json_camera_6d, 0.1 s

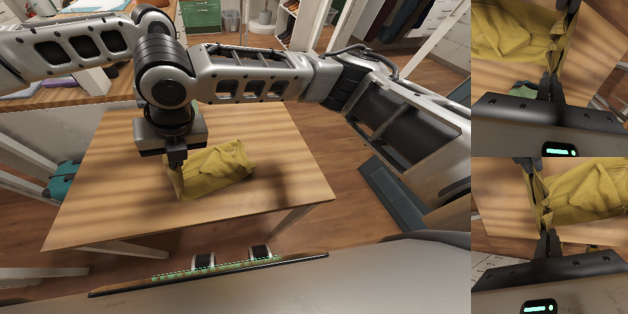R -133 9 354, -25 50 83, 91 -17 38, 4. L -174 -75 418, -16 70 70, -92 15 -36, 4. Base. Head -8 55. Camera 1264, 0 -57 -82
{"right": {"position": [-0.133, 0.009, 0.354], "rotation": [-0.332, -0.849, 0.411, 0.909, -0.173, 0.379], "gripper": 0.004}, "left": {"position": [-0.174, -0.075, 0.418], "rotation": [0.353, 0.699, -0.621, -0.922, 0.147, -0.359], "gripper": 0.004}, "base": [0.000, 0.000, 0.000], "head": [-0.137, 0.959]}

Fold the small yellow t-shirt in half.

{"right": {"position": [-0.114, 0.006, 0.362], "rotation": [-0.333, -0.848, 0.412, 0.910, -0.174, 0.377], "gripper": 0.006}, "left": {"position": [-0.155, -0.080, 0.425], "rotation": [0.353, 0.701, -0.620, -0.922, 0.148, -0.357], "gripper": 0.000}, "base": [0.000, 0.000, 0.000], "head": [-0.137, 0.958]}
